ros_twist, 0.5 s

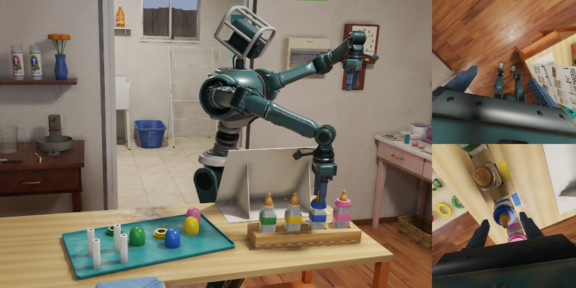R 554 -437 157, 0 0 -100, -47 88 0, 65. L 494 176 457, 0 0 -100, 0 -100 0, 110. Base. Camera 916 -1865 689, -46 86 -25, 88 48 3

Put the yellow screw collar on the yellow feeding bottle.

right_twist: {linear: {x: -0.167, y: -0.111, z: 0.094}, angular: {x: -0.01, y: 0.01, z: 0.79}}
right_gripper: {position: 0.065}
left_twist: {linear: {x: 0.000, y: 0.000, z: 0.000}, angular: {x: 0.00, y: 0.00, z: 0.00}}
left_gripper: {position: 0.110}
cmd_vel: {linear: {x: 0.000, y: 0.000}, angular: {z: 0.000}}
